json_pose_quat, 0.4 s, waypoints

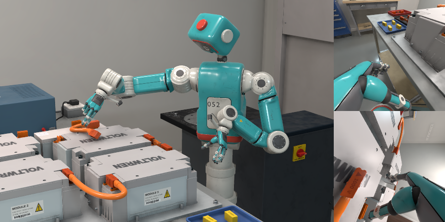R 375 -403 1056, 8 -56 -82, 98 18 -3, 63, tips 10 -6 82, 16 67 83, 4 68 83, -7 27 43, -15 26 39. L 243 -8 925, 34 -66 -67, -70 -66 29, 63, tips 10 8 81, 14 -69 82, 3 -70 83, -8 -70 80, -19 -69 68. Camera 2035 299 1588, -93 -24 -27, -25 97 0
{"right": {"position": [0.375, -0.403, 1.056], "rotation": [0.219, 0.606, 0.737, -0.203], "gripper": 0.063, "thumb": [0.010, -0.006, 0.082], "index": [0.016, 0.067, 0.083], "middle": [0.004, 0.068, 0.083], "ring": [-0.007, 0.027, 0.043], "little": [-0.015, 0.026, 0.039]}, "left": {"position": [0.243, -0.008, 0.925], "rotation": [0.275, 0.861, -0.309, 0.295], "gripper": 0.063, "thumb": [0.010, 0.008, 0.081], "index": [0.014, -0.069, 0.082], "middle": [0.003, -0.070, 0.083], "ring": [-0.008, -0.070, 0.080], "little": [-0.019, -0.069, 0.068]}}

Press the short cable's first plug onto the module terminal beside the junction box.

{"right": {"position": [0.355, -0.385, 1.047], "rotation": [0.263, 0.529, 0.794, -0.146], "index": [0.016, 0.069, 0.082], "middle": [0.004, 0.070, 0.083], "little": [-0.014, 0.026, 0.039]}, "left": {"rotation": [0.275, 0.859, -0.310, 0.301]}}
